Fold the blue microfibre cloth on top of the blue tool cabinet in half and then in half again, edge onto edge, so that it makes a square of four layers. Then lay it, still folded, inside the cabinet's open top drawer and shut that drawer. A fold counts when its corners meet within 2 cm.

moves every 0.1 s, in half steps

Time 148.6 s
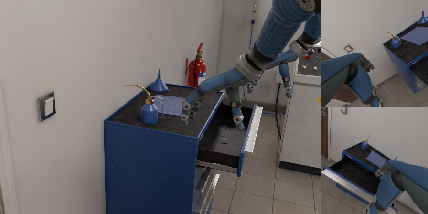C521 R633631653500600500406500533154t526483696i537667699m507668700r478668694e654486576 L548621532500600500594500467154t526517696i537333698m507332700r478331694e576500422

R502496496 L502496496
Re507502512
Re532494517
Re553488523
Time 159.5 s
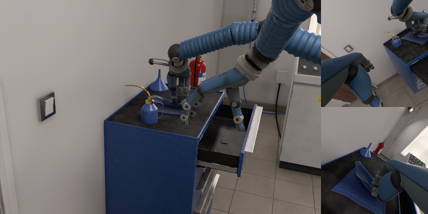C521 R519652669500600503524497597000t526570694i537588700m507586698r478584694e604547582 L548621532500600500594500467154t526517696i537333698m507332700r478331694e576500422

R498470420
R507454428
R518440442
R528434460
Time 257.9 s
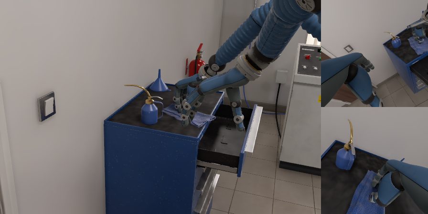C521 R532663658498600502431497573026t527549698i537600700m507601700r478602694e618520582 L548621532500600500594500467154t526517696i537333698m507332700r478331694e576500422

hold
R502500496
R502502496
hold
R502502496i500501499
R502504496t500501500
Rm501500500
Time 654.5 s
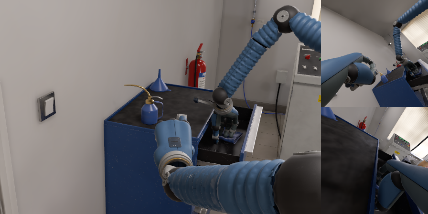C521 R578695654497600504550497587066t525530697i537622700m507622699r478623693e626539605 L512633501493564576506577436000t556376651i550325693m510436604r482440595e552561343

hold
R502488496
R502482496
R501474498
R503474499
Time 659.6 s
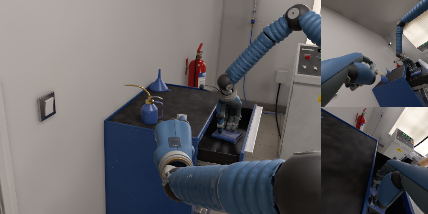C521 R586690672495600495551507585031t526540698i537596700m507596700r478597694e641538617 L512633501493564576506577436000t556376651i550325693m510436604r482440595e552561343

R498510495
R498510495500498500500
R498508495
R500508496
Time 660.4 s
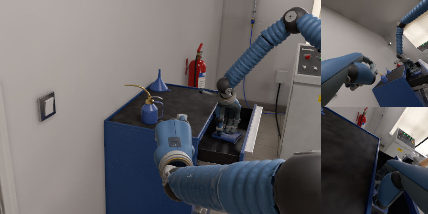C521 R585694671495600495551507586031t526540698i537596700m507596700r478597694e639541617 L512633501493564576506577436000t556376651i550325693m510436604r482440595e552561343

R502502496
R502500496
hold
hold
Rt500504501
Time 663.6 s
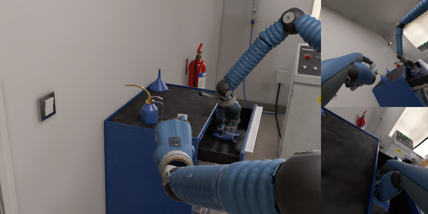C521 R585695671497600500551501586007t528563698i537596700m507596700r478597694e635542614 L512633501493564576506577436000t556376651i550325693m510436604r482440595e552561343

R498502490521500492500
R499502493516500494500
hold
hold
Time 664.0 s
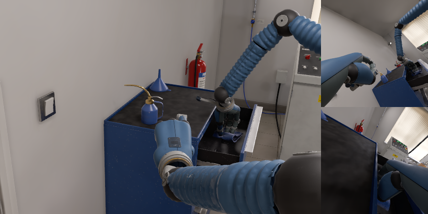C521 R585696671501599511550490586007t529564698i537596700m507596700r478597694e628543609 L511633501493564576506577436000t556376651i550325693m510436604r482440595e552561343

R503498499502500501500
hold
hold
hold
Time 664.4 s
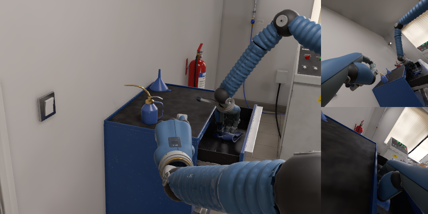C521 R585696671501599511551490586007t529564698i537596700m507596700r478597694e627543608 L512633501493564576506577436000t556376651i550325693m510436604r482440595e552561343

Ri499503500m501503500r501503500
hold
hold
Ri500503500m500503500r500503500
hold
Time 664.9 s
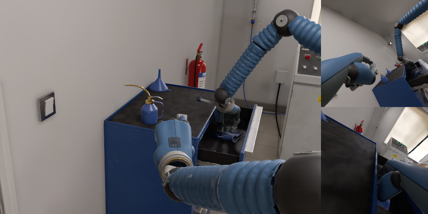C521 R585696671501599511550490586009t529564698i536600700m507599700r479600694e627543608 L512633501493564576506577436000t556376651i550325693m510436604r482440595e552561343

Ri500503500m500503500r500503499
Ri500503500m500503500r500503499
hold
Ri500503500m500503500r500504500
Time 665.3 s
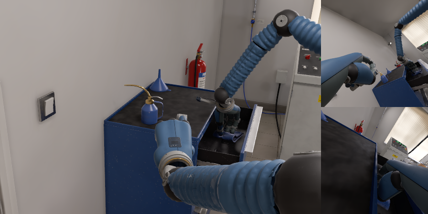C521 R585696671501599511551490586012t529565697i536603700m507602699r479604693e627543608 L512633501493564576506577436000t556376651i550325693m510436604r482440595e552561343

Rr500504501
Ri500503500m500503500r500504501
Ri500503500m500503500r499504501
Ri500504500m500504500
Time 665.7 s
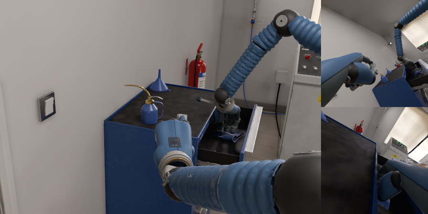C521 R585696671501599511551490586015t529565697i536606699m507605699r478608694e627543608 L512633501493564576506577436000t556376651i550325693m510436604r482440595e552561343

Rm500504500
hold
Rm500502501
hold
R501498498
R501500498501500498500
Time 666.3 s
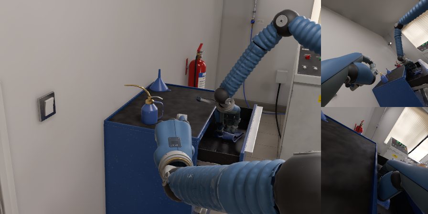C521 R585696671501599511551490586018t529565697i537609699m507609700r478610694e627543608 L512633501493564576506577436000t556376651i550325693m510436604r482440595e552561343

R501502498502500496500
R501504498
R502504496504500497500
hold
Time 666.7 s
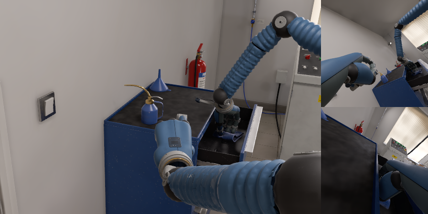C521 R585697671502599512550488586017t529566697i537609699m507609700r478610694e626544608 L512633501493564576506577436000t556376651i550325693m510436604r482440595e552561343

hold
R503502499500500500500t500499500
hold
hold
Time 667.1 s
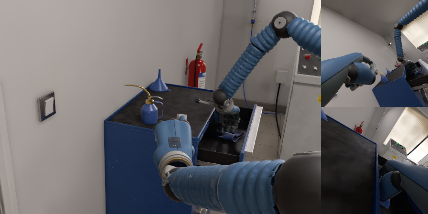C521 R585697671503599513550488586017t529566697i537609699m507609700r478610694e625544607 L512633500493564576506577436000t556376651i550325693m510436604r482440595e552561343

hold
hold
Ri500503500m500503499r501503499
hold
Ri500503500r501503500
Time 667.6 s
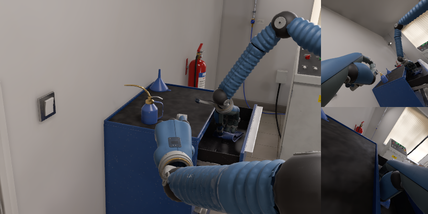C521 R585697671503599513550488586019t529567696i537612699m507611699r478613693e625545607 L512633501493564576506577436000t556376651i550325693m510436604r482440595e552561343

Ri500504500m500504500r500504500
Ri500504500m500504500r500504500
Rt500499500i500504500m500505501r500504500
Ri500505500m500505501r500505500
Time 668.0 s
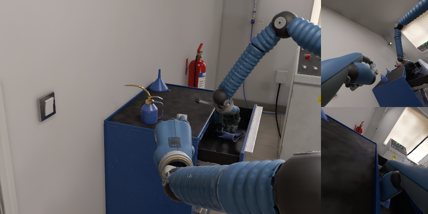C521 R585697671503599513550488586023t529567696i537616699m507615699r479617693e625545607 L512633501493564576506577436000t556376651i550325693m510436604r482440595e552561343

Ri500505500m500505501r500505500
Ri500505500m500504500r499505500
Rm500504500
Rt500499500
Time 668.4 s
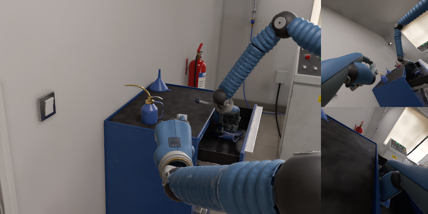C521 R585697671503599513550488586027t529568696i537621699m507620699r478623693e625545607 L512633501493564576506577436000t556376651i550325693m510436604r482440595e552561343

hold
hold
R505498498502500505500t500499500
R505500498503500508500
hold
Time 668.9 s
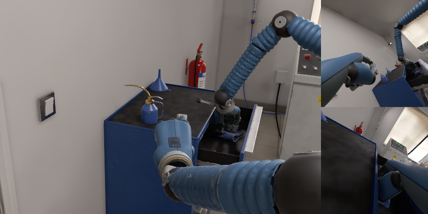C521 R585697671500599514550488586028t529568695i537622699m507621699r478623693e626544607 L512633501493564576506577436000t556376651i550325693m510436604r482440595e552561343

R504500497
Rt500500501
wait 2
Rt500498500
Ri500506501m500505501r501506501
hold
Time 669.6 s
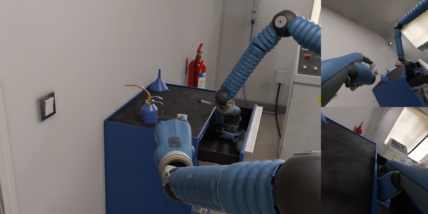C521 R585697671499599514550488586028t530568695i537623700m507622699r478624694e626543607 L512633501493564576506577436000t556376651i550325693m510436604r482440595e552561343

Rt500499501i500506501r500506500
Ri500504500m500504500r500504500
Ri500503500m500504500r500504500
Ri500503499m500504500r500504500
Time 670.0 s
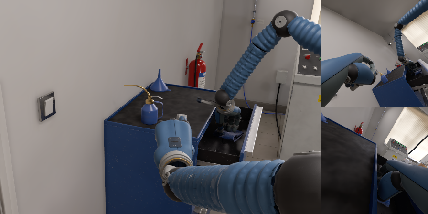C521 R585697671499599514551488585033t530569696i537629700m507627700r478631694e626543607 L512633501493564576506577436000t556376651i550325693m510436604r482440595e552561343

Ri500503499m500504500
Ri500504499m500504500
Ri500503500m500504500r500501500
Rm500504500
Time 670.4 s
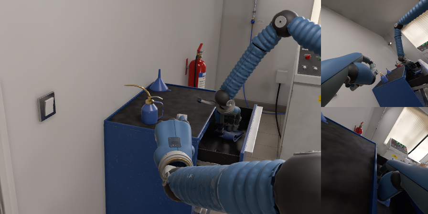C521 R585697671499599514551488585037t530569696i537633699m507631699r478634694e626543607 L512633501493564576506577436000t556376651i550325693m510436604r482440595e552561343

hold
hold
R503500499498500504500
R503500499496500503500
R503500499496500503500
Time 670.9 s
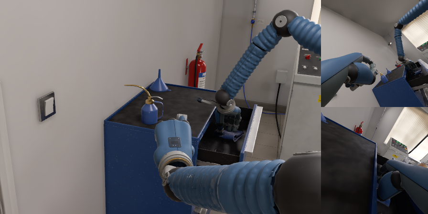C521 R585697671498599513551489586039t530569696i537634700m507633699r478634694e627543608 L512633501493564576506577436000t556376651i550325693m510436604r482440595e552561343

hold
Rt499499500
hold
hold
Ri500506500m500506501r500506500
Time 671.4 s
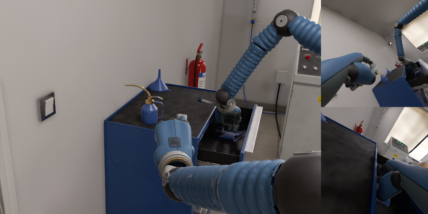C521 R585697671498599512551490586038t530570695i537634700m507633699r478634694e627543608 L512633501493564576506577436000t556376651i550325693m510436604r482440595e552561343

hold
Ri500506500r500506500
Ri500504500m500504500r500505500
Ri500504500m500504500r500505500
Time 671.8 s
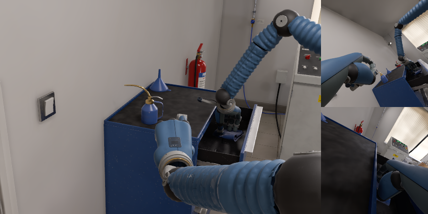C521 R585697671498599512551490586044t530570695i537641700m507639700r478642694e627543608 L512633501493564576506577436000t556376651i550325693m510436604r482440595e552561343

Rm500504499
Rm500504499
Rt500499500m500504500
hold
hold
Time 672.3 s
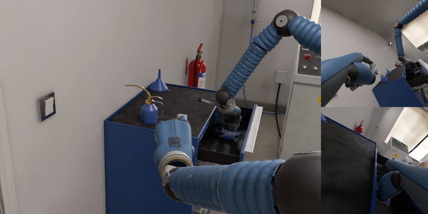C521 R585697671498599512551490586047t530570694i537643700m507643700r478645694e627543608 L512633501493564576506577436000t556376651i550325693m510436604r482440595e552561343

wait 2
R501488498
R503476499
R503466499
R503464499e500488496
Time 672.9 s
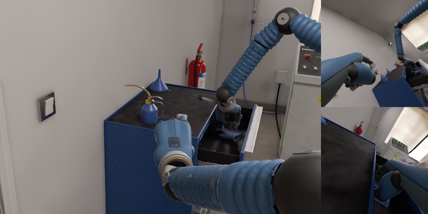C521 R585694671498599512551491586048t530569695i537643700m507644700r478645694e628541608 L512633501493564576506577436000t556376651i550325693m510436604r482440595e552561343

R502466496
R502468496
R500476496
hold
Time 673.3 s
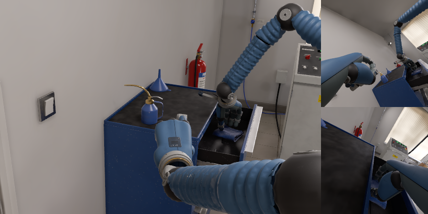C521 R585689671498599512551491586049t530569695i537643700m507644700r478645694e630537608 L512633501493564576506577436000t556376651i550325693m510436604r482440595e552561343

R501494498
hold
R502496496t500495501
Rt501495501
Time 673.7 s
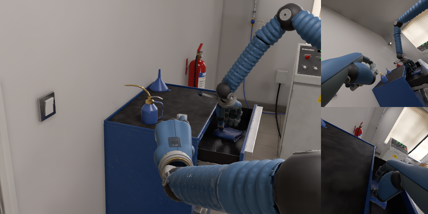C521 R585690671498599512551491586051t530567695i537643700m507644700r478645694e630537608 L512633501493564576506577436000t556376651i550325693m510436604r482440595e552561343

Rt501495501
Rt500495501
Rt499495500
Rt499495500
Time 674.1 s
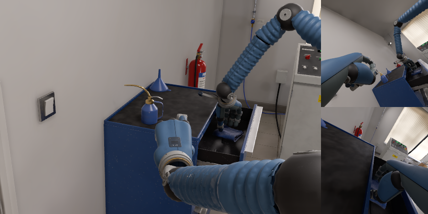C521 R585689671498599512551491586057t530560696i537643700m507644700r478645694e630537608 L512633501493564576506577436000t556376651i550325693m510436604r482440595e552561343

Rt499495500
Rt499495500
Rt499495501
Rt499494501
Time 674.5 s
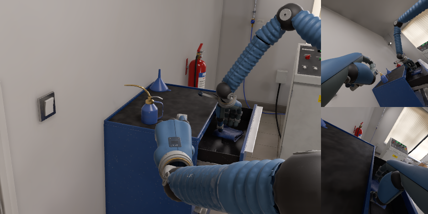C521 R585689671498599512551491586063t529554697i537643700m507644700r478645694e630537608 L512633501493564576506577436000t556376651i550325693m510436604r482440595e552561343

Rt499494501
Rt499495500
Rt499495500
Rt499495500
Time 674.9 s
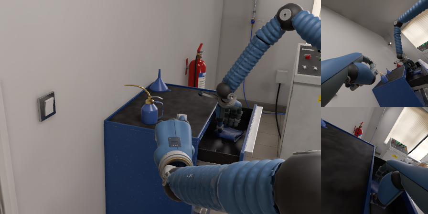C521 R585689671498599512551491586070t527547697i537643700m507644700r478645694e630537608 L512633501493564576506577436000t556376651i550325693m510436604r482440595e552561343

Rt499495500i500494500m500494499r499494500
hold
Ri500494500m500494500r500494500
Ri500494500m500496500r500494500
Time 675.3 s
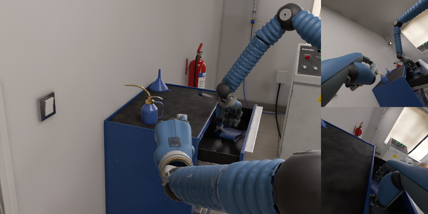C521 R585689671498599512551491586068t527543697i537637700m507637699r477638694e630537608 L512633501493564576506577436000t556376651i550325693m510436604r482440595e552561343

Ri500494500m500496500r500494500
Ri500494500m500496500r500494500
Ri500495500m500496500r501494500
Ri500496500m500496500
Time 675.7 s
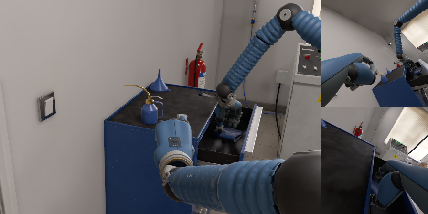C521 R585689671498599512551491586061t527544697i537629700m507632699r478630694e630537608 L512633501493564576506577436000t556376651i550325693m510436604r482440595e552561343

Rm500496500
Rm500496500
hold
hold
hold
